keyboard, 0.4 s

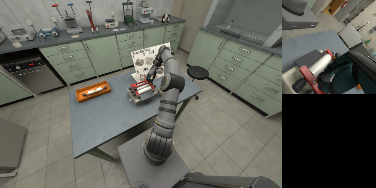R 78 485 550, -1 100 0, -79 -1 -62, 20, tips 14 23 104, 17 56 105, 4 55 104. Base. Head -29 50. Camera 642, 0 76 65, 100 0 0

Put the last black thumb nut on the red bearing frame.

> f5 w1 j1 x15
